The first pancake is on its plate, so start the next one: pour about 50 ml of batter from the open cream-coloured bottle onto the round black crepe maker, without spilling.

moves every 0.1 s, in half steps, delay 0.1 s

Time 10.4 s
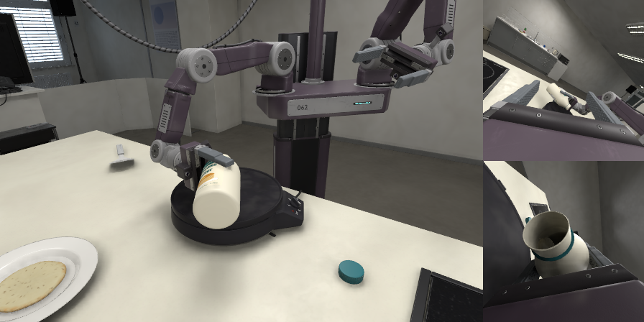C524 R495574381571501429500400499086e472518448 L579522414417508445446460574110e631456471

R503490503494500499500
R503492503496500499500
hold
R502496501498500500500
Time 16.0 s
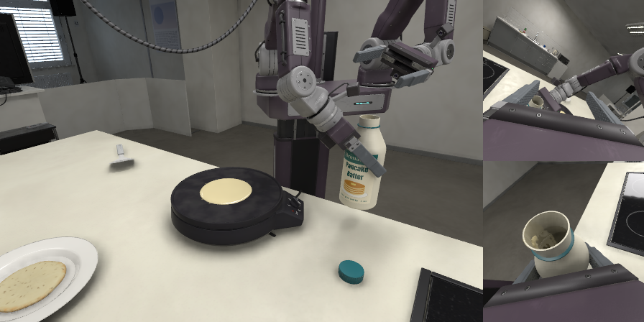C524 R582576401570571498498500400086e532474435 L579521414417508444446460574110e631456471

R523550503
R509538502
R500524502
R498512500
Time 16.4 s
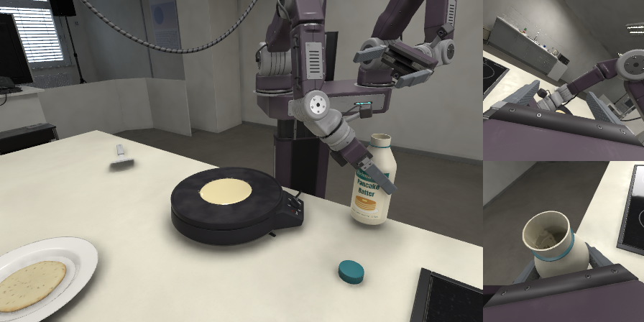C524 R589588402571571498497500400086e537482430 L579522414417508444446460574110e631456471

R500504500
R500500502
hold
hold
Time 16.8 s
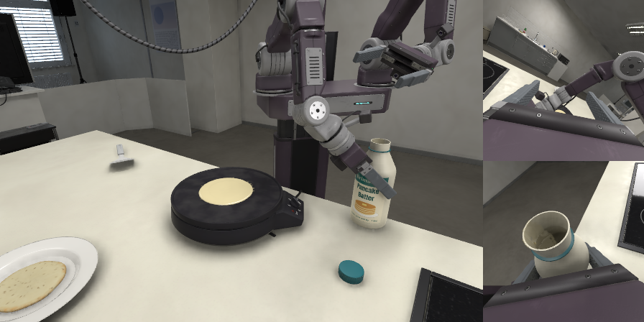C524 R589590401571571498497500400086e537484429 L579521414417507444447460574110e631456471

hold
hold
R497498503
R496498501
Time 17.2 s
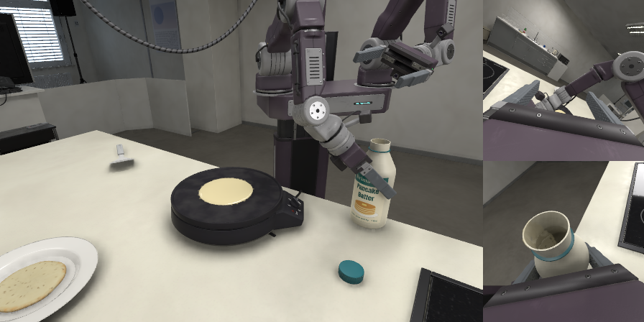C524 R589590401571571498497500400086e537484429 L579522414417507445447460574110e631456471

hold
hold
hold
hold
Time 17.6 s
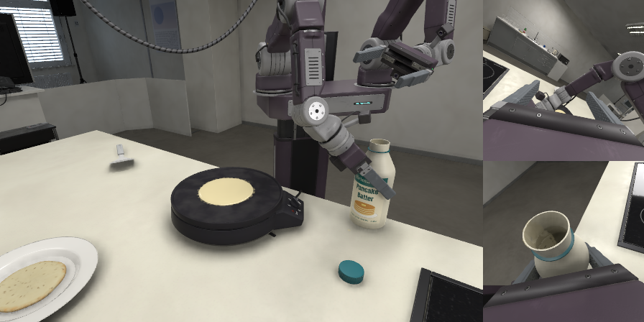C524 R588590401571571498497500400086e537484429 L579522414417507445447460574110e631456471

hold
R500498502500500500524
hold
hold
